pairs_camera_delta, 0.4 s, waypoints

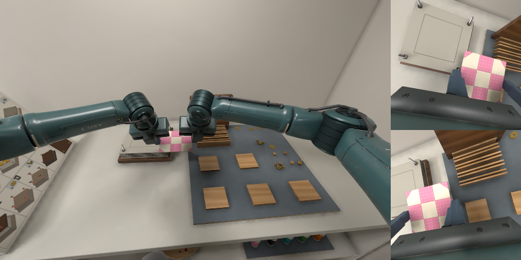R -3 33 620, -9 46 88, 100 2 9, 0. L -135 40 613, 3 45 89, 99 -10 1, 0. Base. Head -12 38. Camera 510, 0 -79 -61

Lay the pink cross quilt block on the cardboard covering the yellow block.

R: position x=-24 y=-7 z=+6 rotation rx=+0.0 ry=-0.3 rz=+0.4 grip=+1 | L: position x=-11 y=-7 z=+7 rotation rx=+0.1 ry=+1.0 rz=-0.3 | base forward=+0 left=+0 turn_left=+0.0 | head pan=+0.1 tilt=+0.0
